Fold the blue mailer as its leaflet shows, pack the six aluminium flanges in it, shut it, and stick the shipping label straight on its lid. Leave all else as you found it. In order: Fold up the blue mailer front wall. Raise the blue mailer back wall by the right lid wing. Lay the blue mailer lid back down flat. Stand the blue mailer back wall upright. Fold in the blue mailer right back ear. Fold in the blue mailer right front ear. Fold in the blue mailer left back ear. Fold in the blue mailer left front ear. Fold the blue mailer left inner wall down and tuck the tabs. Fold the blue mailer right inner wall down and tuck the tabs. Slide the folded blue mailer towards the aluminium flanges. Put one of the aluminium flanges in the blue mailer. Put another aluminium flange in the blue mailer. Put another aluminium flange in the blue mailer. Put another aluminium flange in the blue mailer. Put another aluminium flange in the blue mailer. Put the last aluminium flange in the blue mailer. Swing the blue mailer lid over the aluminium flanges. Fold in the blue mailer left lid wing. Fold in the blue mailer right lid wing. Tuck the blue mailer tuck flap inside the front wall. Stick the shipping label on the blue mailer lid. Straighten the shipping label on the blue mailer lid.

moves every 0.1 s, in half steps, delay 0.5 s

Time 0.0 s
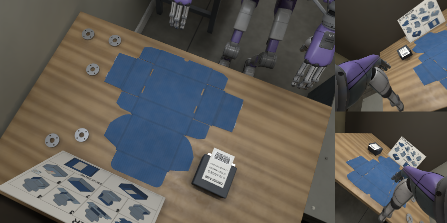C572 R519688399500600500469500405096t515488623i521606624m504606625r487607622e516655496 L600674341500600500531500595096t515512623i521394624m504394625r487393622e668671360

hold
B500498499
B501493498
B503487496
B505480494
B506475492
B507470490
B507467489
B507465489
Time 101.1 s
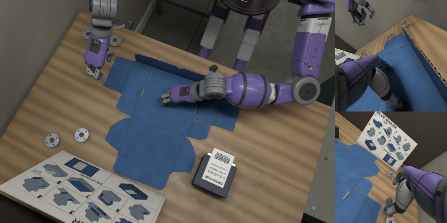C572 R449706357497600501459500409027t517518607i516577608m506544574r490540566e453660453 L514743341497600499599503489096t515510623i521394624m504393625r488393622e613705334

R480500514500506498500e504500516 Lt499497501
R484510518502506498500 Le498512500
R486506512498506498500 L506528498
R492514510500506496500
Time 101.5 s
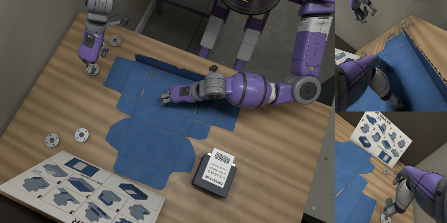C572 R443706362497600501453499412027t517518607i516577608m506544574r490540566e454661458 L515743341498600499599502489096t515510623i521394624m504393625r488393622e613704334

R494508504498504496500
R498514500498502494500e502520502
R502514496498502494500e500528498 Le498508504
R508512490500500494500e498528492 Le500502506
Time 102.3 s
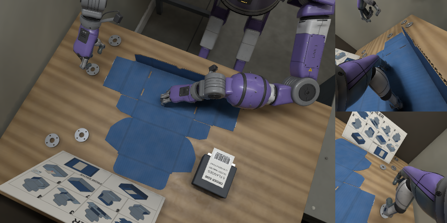C572 R440709366501600499447500415027t517518607i516577608m506544574r490540566e455666462 L514743341497600499599503489096t515510623i521394624m504394625r488393622e613706333

R542520448500486494500e490534454 Lt500497501
R538504448498486498500e490518456
R532502458500488500500e492510464
R522498470500492500500e494502474
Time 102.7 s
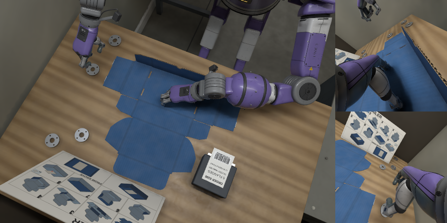C572 R440708367503600498446500416027t517518607i516577608m506544574r490540566e455668463 L514743340498600499599502489096t515510623i521394624m504394625r488393622e613705334

R518496474500492502500e496498478
R518496476500492502500e496498478 Lt500497501
R516494476500492502500e496496480 Lm499505503
R514494478500494502500 Lm499505502
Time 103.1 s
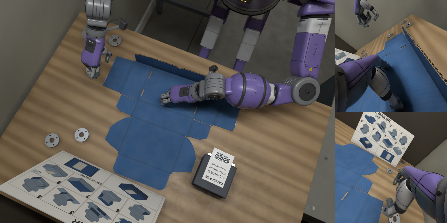C572 R448711357506600498454501411027t517518607i516577608m506544574r490540566e453675454 L514743340498600499599502489096t515510623i521394624m504394625r488393622e612705334

R510494482500494504500e498494482 Lt501498500
R510496484502494504500
R508494486502496504500e498490486 Lm499505502
R508498488502496502500 Lm499504502
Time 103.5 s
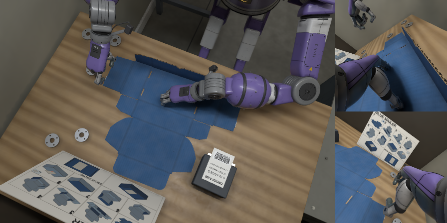C572 R452710353505600499458501409027t517518607i516577608m506544574r490540566e453674450 L514743340497600499599503489096t515510623i521394624m504394625r488393622e613705334

R504496490500496502500
R502500492e498494494
R500498494
hold
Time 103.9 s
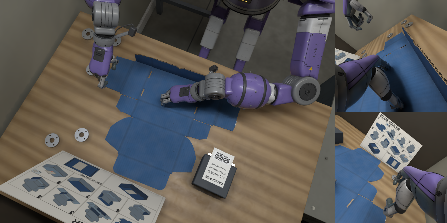C572 R454709350502600500462500407027t517518607i516577608m506544574r490540566e452674446 L514743340497600499599503488096t515510623i521394624m504394625r488393622e613705334

L506528498
hold
hold
hold
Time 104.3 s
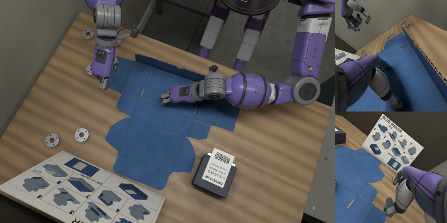C572 R456708348500600500464500407027t517518607i516577608m506544574r490540566e452672444 L514743340497600499599503488096t515510623i521394624m504394625r488393622e613705334

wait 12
Lm498504501
hold
R500504486
R500508464502502500500
R498514436504506498500 Lm499504502
R495520414504510498500 L506528498
R495526402504512498500
R497530404506512498500
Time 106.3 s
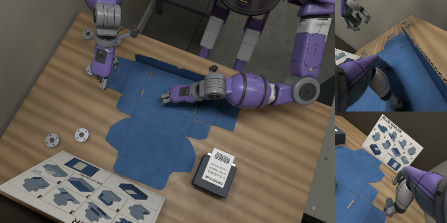C572 R456708348500600500464500407027t517518607i516577608m506544574r490540566e452672444 L514743340498600499599502488096t515510623i521394624m504394625r488393622e613705334

R499536412506512498500e527512408
R497540418504512498500
R493544426504512498500
R493550432504510498500 Lm499504503
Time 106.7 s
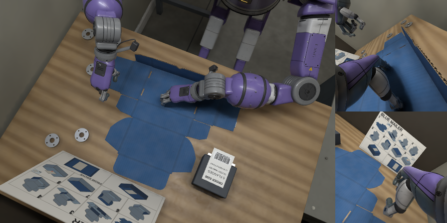C572 R455710336502600502460502408027t517518607i516577608m506544574r490540566e452676431 L514743340498600499599502488096t515510623i521394624m504394625r488393622e612705334

R492550440504510500500
R492554448504512500500
R492558456504512498500 Lt502498500
R492562464502510498500
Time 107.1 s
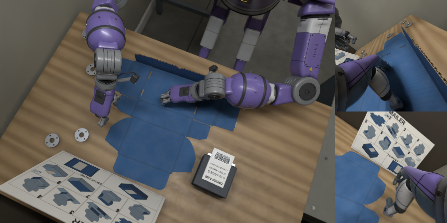C572 R455717318504600506453508412027t517518607i516577608m506544574r490540566e458680410 L514743340498600499599502488096t515510623i521394624m504393625r488393622e613705334

R490564472502506500500
R490564478500504500500
R492556484
R494544490 Lm499505501
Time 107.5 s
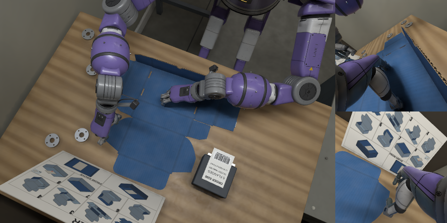C572 R454727305507599510446512417027t517518607i516577608m506544574r490540566e466683396 L514743340497600499599503488096t515510623i521394624m504394626r488393622e613705334

R494528494
hold
hold
hold
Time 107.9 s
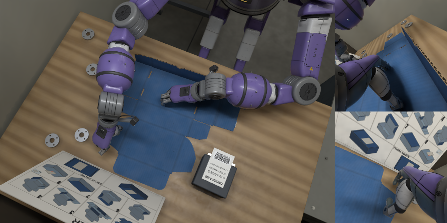C572 R453740299509599512442514420027t517518607i516577608m506544574r490540566e474686388 L515743340497600499599503488096t515510622i521394624m504393626r488393622e613705334

hold
hold
hold
hold
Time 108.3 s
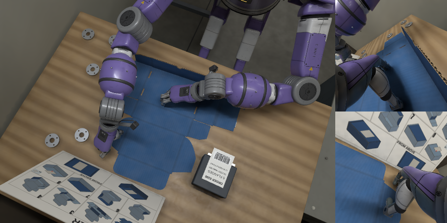C572 R452746298509599511442514420027t517518607i516577608m506544574r490540566e477688386 L514743340498600499599502488096t515510622i521394624m504393625r488393622e613705334

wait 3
R498506498
R498508498
R500508496
R500508496 Lm499505503
R498508498
R498508500 Lm499506503
R498502498
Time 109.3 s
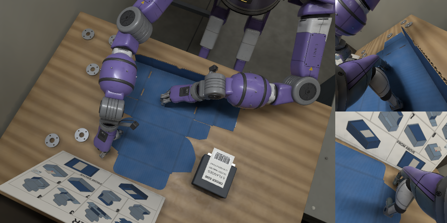C572 R452747298508599511442514420027t517518607i516577608m506544574r490540566e477688386 L514743340498600499599502488096t515510622i521394624m504393625r488393622e613705334

Lm499506502
hold
hold
hold
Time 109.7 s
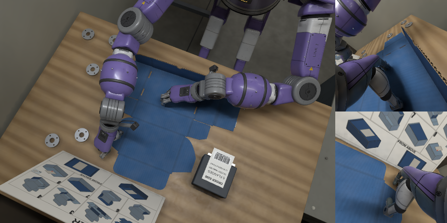C572 R452747298508599510442513420027t517518607i516576607m506544574r490540566e477689385 L515743340497600499599503488096t515510622i521394624m504393626r488393622e613705334

hold
Lt501498501m499506501
hold
hold
Lm499505502
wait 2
R500504500i499501500
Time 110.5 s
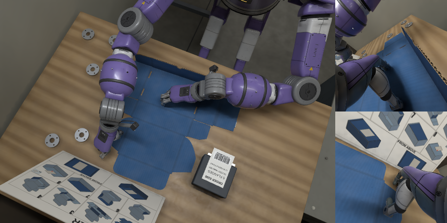C572 R452747298508599511442514420027t517518607i516576608m506544574r490540566e477688385 L514743340497600499599503488096t515510622i521394624m504394625r488393622e613705334

R500504502
R502504506
R504504506
R504504506
R504502504i499499500
R504502504i500499500 Lm500505502
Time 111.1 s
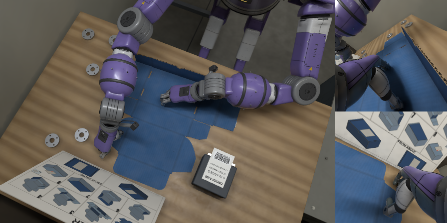C572 R452747298508599511442513420028t517518607i516577607m506544574r490540566e477689385 L514743340498600499599502488096t515510623i521394624m504394625r488393622e613705334

R504502506 Lt502498500
R504502506
R504502504
R506504504
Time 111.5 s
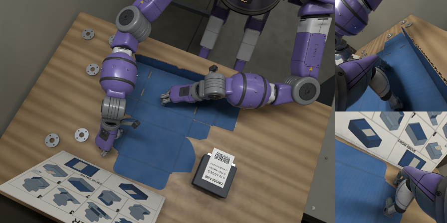C572 R453747299508599510442513420028t517518607i516577607m506544574r490540566e475689387 L514743340498600499599502488096t515510623i521394624m504394625r488393622e613705334

hold
R498502498500500500500 Lm499505503
Ri500496500
R498504498
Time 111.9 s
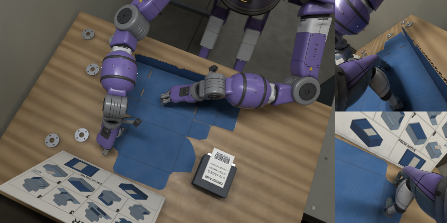C572 R454747301508599511442513420028t517518607i516577607m506544574r490540566e474690389 L514743340498600499599502488096t516510622i521394624m504393625r488393622e613705334

hold
Ri500497500
Lt501498501m499505502
Ri500497500
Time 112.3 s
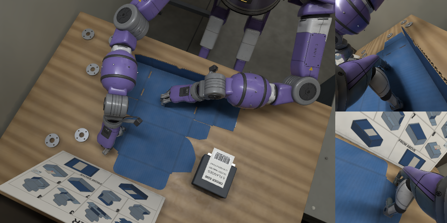C572 R455747301508599510442513420028t517518607i516578608m506544574r490540566e473690390 L514743340497600499599503488096t516510622i521394624m504393625r488393622e613705334

R500504500
Ri500496500 Lt501498500m499505501
hold
hold
hold
Ri501496499
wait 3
Ri500496499
Lm498505502
Ri500496498
hold
hold
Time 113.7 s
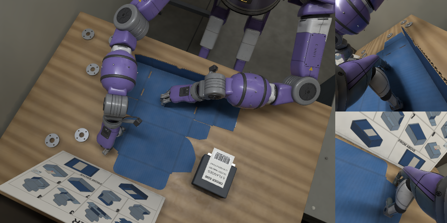C572 R454747301508599510442513420028t517518607i516577608m506544574r490540566e473690390 L514743340498600499599502488096t515510622i521394624m504393625r488393622e613705334

Ri501495499
Lm499505503
hold
hold
hold
Ri500494499
hold
Lm499505502
hold
hold
hold
Lm499505501
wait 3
Ri501494499
Lt502498501
hold
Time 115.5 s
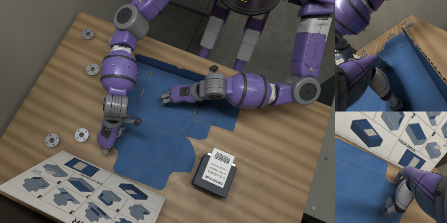C572 R454747301508599510442513420028t517518607i516577608m506544574r490540566e474690390 L514743340497600499599503488096t516510622i521394624m504394626r488393622e613705334

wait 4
Lm499505503
Lt502498500
R502504500502500498500
R500504500510500494500
R500504498514498490500
R502504500512498492500i500494498
hold
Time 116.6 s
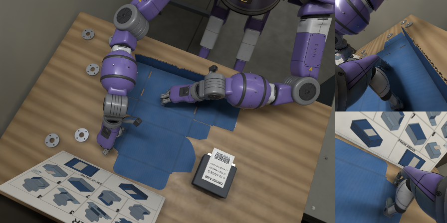C572 R454747301508599510442513420027t517518607i516577608m506544574r490540566e474690390 L514743340497600499599502488096t516510622i521394624m504394625r488393622e613705334

R504506502502500500500
hold
R502504500500500500500
R502502502i500493499
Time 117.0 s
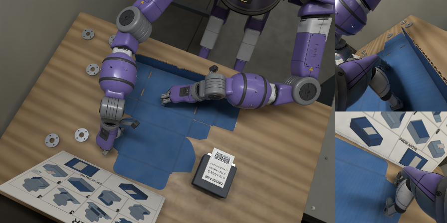C572 R454747301512598516443520420027t517518607i516576607m506544574r490540566e476689386 L514743340497600499599503488096t516510622i521394624m504393626r488393622e613705334

R502498502498500500500 Lm498505502
R502496502
R502494502496500502500
R502492502494500502500i501492499 Lm498505501
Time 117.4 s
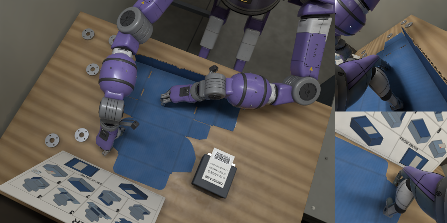C572 R454747301512598517443521421028t517518607i516577607m506544574r490540566e477688385 L514743340497600499599503488096t516510622i521394624m504394626r488393622e613705334

R502490502494500502500
R502486504492500502500i501492498
R502482504490498504500
R502478506488500504500
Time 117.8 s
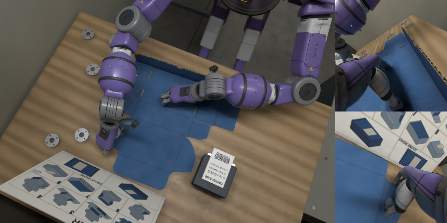C572 R455745301512598515443520420028t517518607i516577608m506544574r490540566e476688386 L514743340497600499599503488096t516510622i521394624m504394626r488393622e613705334

R504476508486500504500 Lm499505502
R504474508486500506500
R504478508488500506500
R504480506490500504500
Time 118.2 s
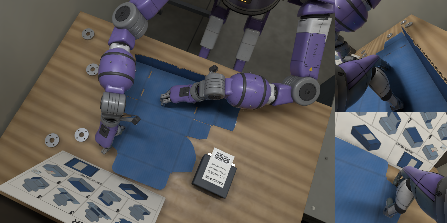C572 R455742301510599509442513419028t517518607i516577608m506544574r490540566e473689390 L514743340498600499599502488096t516510622i521394624m504394625r488393622e613705334

R502490504i501493497 Lm499505503
hold
R502504502
hold
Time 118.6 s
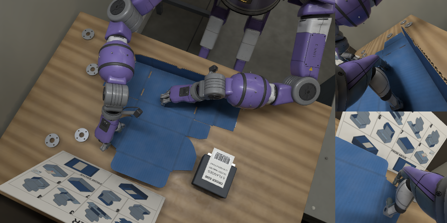C572 R455736302505600498442501419027t517518607i516576608m506544574r490540566e467690398 L514743340498600499599502488096t516510622i521394624m504394625r488393622e613705334

hold
hold
Lm498505502
Ri501494498
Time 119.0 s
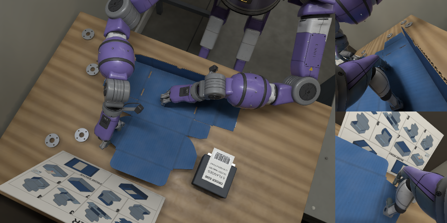C572 R455734302504600496442499419027t517518607i516576607m506544574r490540566e466690400 L514743340497600499599503488096t516510622i521394624m504394625r488393622e613705334

hold
hold
hold
Ri501494499
hold
hold
Lt502498501
hold
hold
Lm499504501
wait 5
Ri500493498
Lm498504502
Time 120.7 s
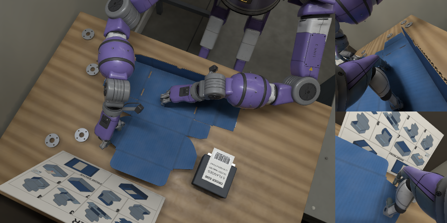C572 R455734302504600496442499419027t517518607i516577608m506544574r490540566e466690400 L514743340497600499599503488096t516510622i521394624m504394625r488393622e613705334

hold
hold
Lt503498500
hold
Lm499504503
hold
hold
Lm498504502
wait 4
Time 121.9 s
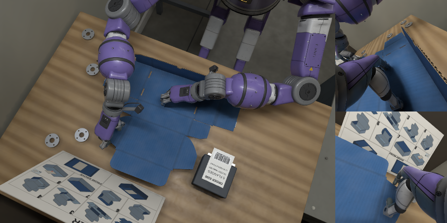C572 R455734302504600496442499419027t517518607i516577608m506544574r490540566e466690400 L514743340497600499599503488096t516510622i521394624m504393626r488393622e613705334

Ri501493498
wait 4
Lm498504501
R502502500498498500500
R502494504494498502500
R504484510488500504500
R508476514484500506500
R510472518482500506500
R512470522480500506500
R514470526480500508500
R514470530480498508500
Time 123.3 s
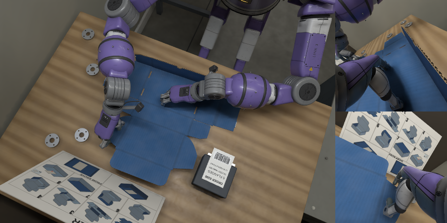C572 R455733303503600493442496418027t517518607i516576607m506544574r490540566e465690401 L514743340498600499599502488096t516510622i521394624m504393625r488393622e613705334

R514472530478498508500
R516474530478500508500
R514476530480500508500i500495499 Lm498505503
R506484516488500504500i499504501
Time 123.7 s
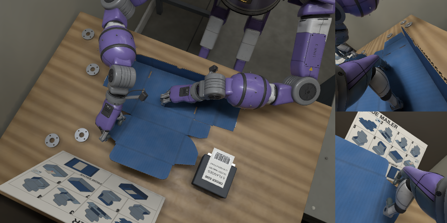C572 R457726306498598478442481421028t517518607i516577608m506544574r490540566e461691409 L514743340498600499599502488096t516510622i521394624m504393625r488393622e613705334

R502496504i499506502
hold
Lm499505502
hold
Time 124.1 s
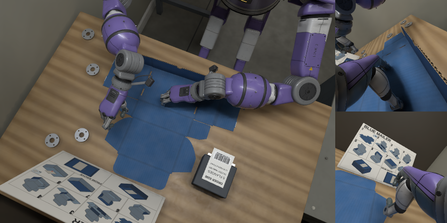C572 R459719312492593463444465425024t517518607i517570606m506544574r490540566e458691420 L514743340498600499599502488096t516510622i521394624m504393625r488393622e613705334

hold
hold
hold
hold
Lm499505501
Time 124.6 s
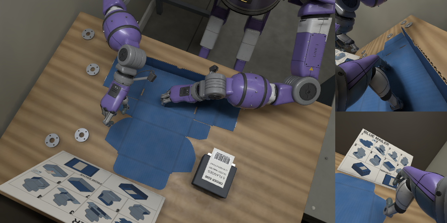C572 R460718314491591460445462426027t517518607i516576608m506544574r490540566e457691424 L514743340497600499599503488096t516510622i521394624m504393626r488393622e613705334

hold
hold
hold
hold
Lm499505502
hold
hold
hold
hold
hold
Lm499506503
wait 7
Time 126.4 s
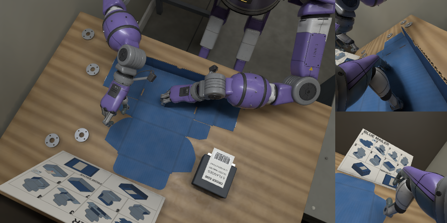C572 R460718314491591460445462426027t517518607i516576608m506544574r490540566e457691424 L514743340497600499599503488096t516510622i521394624m504393625r488393622e613705334

hold
hold
hold
Lm499506502
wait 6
Lm499506501
hold
hold
hold
hold
hold
Lm499506503
hold
hold
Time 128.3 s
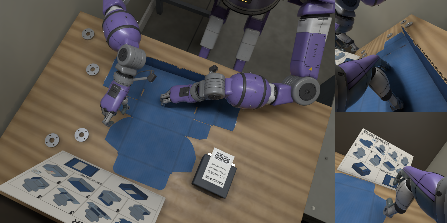C572 R460718314491591460445462426027t517518607i516576608m506544574r490540566e457691424 L514743340498600499599502488096t516510622i521394624m504393625r488393622e613705334

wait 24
Lm499507502
hold
hold
hold
hold
Lt502498501
hold
hold
hold
Lt502498500
Lm499506502
hold
hold
hold
hold
hold
Lm500506502
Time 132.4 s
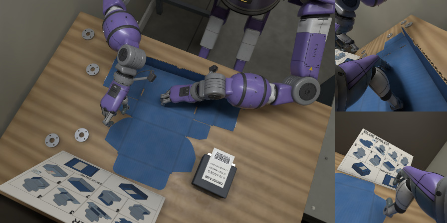C572 R460718314491591460445462426027t517518607i516576608m506544574r490540566e457691424 L514743340497600499599503488096t516510622i521394624m504394625r488393622e613705334

hold
hold
hold
Lm499506502
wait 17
R494504490504500498500
R490506482510500498500
R486510474516500496500
R484516468522500494500
R484524466524500492500
R486530468524500492500
R486534472522500492500 Lm499506503
R486538472522502494500
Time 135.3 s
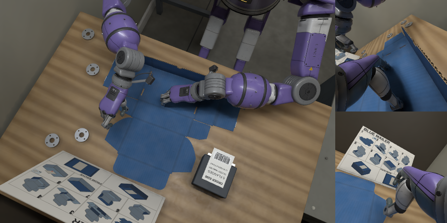C572 R459718311492593464444466424027t517518607i516576608m506544574r490540566e458691421 L514743340497600499599503488096t516510622i521394624m504394625r488393622e613705334

R488544472524502494500
R490546472524500494500
R490550474524500492500
R490552478522500492500 Lm499506502
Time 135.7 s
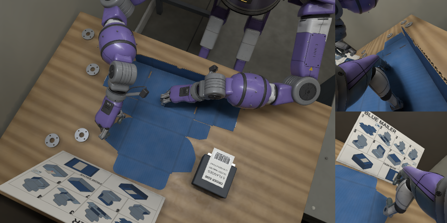C572 R456724306498598481443483420027t517518607i516576608m506544574r490540566e461690410 L514743340497600499599503488096t516510622i521394624m504394625r488393622e613705334

R492550482518500494500
R492548486514500494500
R494540490510500494500
R496530494506500496500 Lm499506501
